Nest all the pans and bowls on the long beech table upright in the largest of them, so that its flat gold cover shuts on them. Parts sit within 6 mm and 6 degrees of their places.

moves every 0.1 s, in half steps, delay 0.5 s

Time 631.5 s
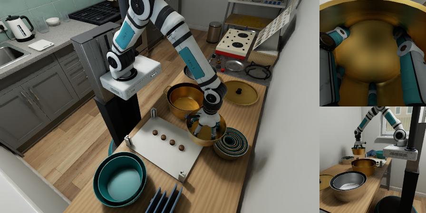C547 R550670362500600501573500568125t500427648i567477654m541556654r459556655l432478654e488542411

R510504394
R511526405
R508552420
R504580450
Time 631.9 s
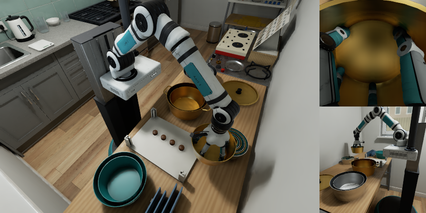C547 R554670338499600501573500568125t500427648i566477654m541556654r459556655l432478654e492551399

R501596480
R500592498
R499578504
R497556504
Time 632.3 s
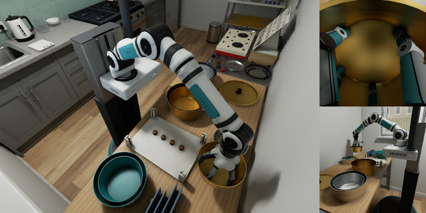C547 R557674316499600501573500568125t500427648i566477654m541556654r459556655l432478654e495566387

R497538504
R498524502
R500518502
R500508500
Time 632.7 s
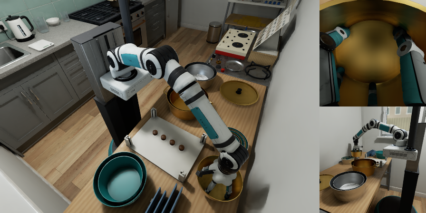C547 R557694311499600501573500568125t500427648i566477654m541556654r459556655l432478654e499582380

R498502502
hold
hold
R498498502
